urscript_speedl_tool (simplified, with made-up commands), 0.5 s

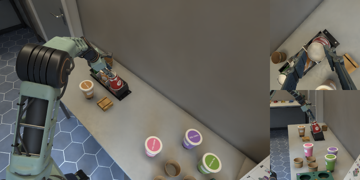R -109 669 681, 36 86 36, 35 23 -91, 49. Base. Camera 915, 5 78 63, 100 -6 0

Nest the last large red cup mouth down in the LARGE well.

speedl(in_tool([-0.004, -0.002, 0.017, -0.25, -0.37, 0.43]), a=5)
rq_move(165)
set_base([0.000, 0.000, 0.000])
